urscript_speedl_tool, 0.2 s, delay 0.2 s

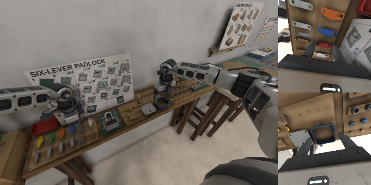R 139 433 460, 0 100 0, 88 0 47, 91. L -295 460 302, 0 100 0, -48 0 88, 55. Base. Camera 487, 0 64 77, 100 0 0

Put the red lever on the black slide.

speedl(in_tool([0.000, 0.000, 0.000, 0.00, 0.00, 0.00]), a=5) # right
rq_move(44) # right
speedl(in_tool([-0.026, -0.011, -0.063, 0.00, 0.00, 0.28]), a=5) # left
rq_move(140) # left
set_base([0.000, 0.000, 0.00])
